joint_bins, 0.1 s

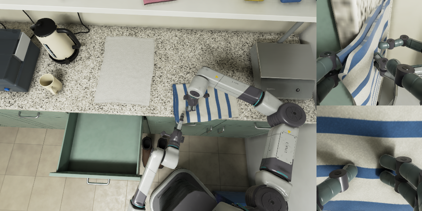R joints 86 74 -80 95 -94 89 56, 519 -417 921, 0 -1 -100, -81 58 0, 27, tips 0 -24 145, 12 21 146, -12 21 146. L joints 42 0 -61 90 -160 31 10, 487 -324 916, 48 -84 -26, 13 -22 97, 42, tips 0 30 145, 12 -29 147, -12 -29 147. Torso joints 228. Camera 414 -78 1854, 22 -21 -95, -67 -74 1

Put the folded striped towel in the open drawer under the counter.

128 128 128 128 128 128 128 62 128 128 128 128 130 128 128 130 128 128 128 128 128 128 128 128 84 128 127 128 128 129 128 128 129 128 128
